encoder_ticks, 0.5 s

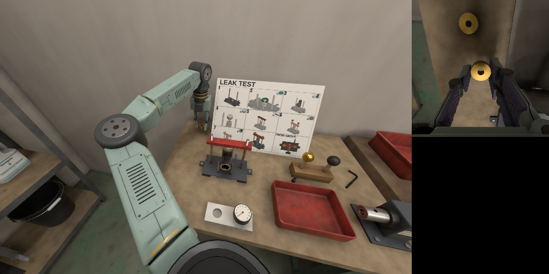R joints -55 103 84 77 79 99 -25, 795 151 63, 0 0 -100, 1 -100 0, 29. Torso joints 607. Base. Head 11 41. Camera 239 17 484, 74 15 -66, 20 -98 0
1425,3215,3001,2930,2944,3169,1763,29,607,0,0,2048,2178,2518

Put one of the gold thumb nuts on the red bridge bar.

1356,3289,2937,2994,2864,3225,1601,0,607,0,0,2048,2178,2518
